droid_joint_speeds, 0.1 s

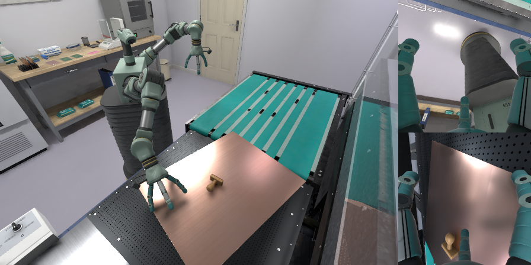R joints 140 46 103 88 106 41 -107, 224 -874 55, 35 -67 -66, -12 66 -74, 142, tips 0 -82 147, 73 41 146, -71 41 147. L joints 125 8 -94 78 -98 122 -60, 452 -13 236, 0 0 -100, 0 -100 0, 142, tips 0 82 147, 71 -41 147, -71 -41 147. Torso joints 280. Camera 292 -1271 717, 10 76 -64, 99 -14 -1

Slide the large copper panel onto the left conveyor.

[0.13, 0.08, -0.17, -0.09, -0.21, 0.07, 0.09, 0.00, 0.000, 0.000, 0.000, 0.000, 0.000, 0.000, 0.000, 0.000, 0.000, 0.00, 0.00, 0.00, 0.00, 0.00, 0.00, 0.00, 0.00, 0.000, 0.000, 0.000, 0.000, 0.000, 0.000, 0.000, 0.000, 0.000, 0.000]
